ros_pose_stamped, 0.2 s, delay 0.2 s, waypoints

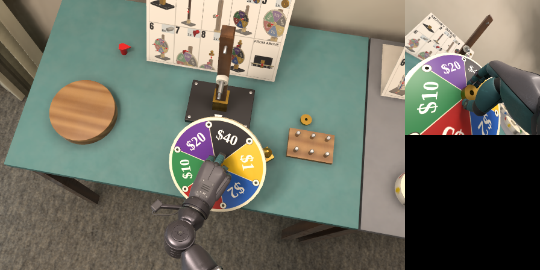R 663 141 157, 48 -31 -82, 68 -45 57, 31, tips 15 18 122, 24 63 123, 5 65 122, -8 29 64, -17 31 57. Base. Camera 422 194 1131, 32 -3 -95, -11 -99 0
pose: {position: {x: 0.6628, y: 0.1406, z: 0.1570}, orientation: {x: 0.839, y: 0.453, z: 0.144, w: 0.264}}
gripper: {position: 0.0310}
thumb: {thumb_x: 0.0146, thumb_y: 0.0184, thumb_z: 0.1220}
index: {index_x: 0.0242, index_y: 0.0634, index_z: 0.1225}
middle: {middle_x: 0.0052, middle_y: 0.0655, middle_z: 0.1223}
ring: {ring_x: -0.0081, ring_y: 0.0289, ring_z: 0.0643}
little: {little_x: -0.0170, little_y: 0.0308, little_z: 0.0565}
base: {forward: 0.0000, left: 0.0000, turn_left: 0.000}

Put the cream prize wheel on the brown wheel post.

pose: {position: {x: 0.6916, y: 0.1389, z: 0.1810}, orientation: {x: 0.777, y: 0.457, z: 0.221, w: 0.372}}
gripper: {position: 0.0167}
thumb: {thumb_x: 0.0186, thumb_y: 0.0484, thumb_z: 0.1120}
index: {index_x: 0.0216, index_y: 0.0492, index_z: 0.1180}
middle: {middle_x: 0.0053, middle_y: 0.0529, middle_z: 0.1174}
ring: {ring_x: -0.0077, ring_y: 0.0291, ring_z: 0.0635}
little: {little_x: -0.0165, little_y: 0.0306, little_z: 0.0580}
base: {forward: -0.0001, left: -0.0005, turn_left: 0.000}
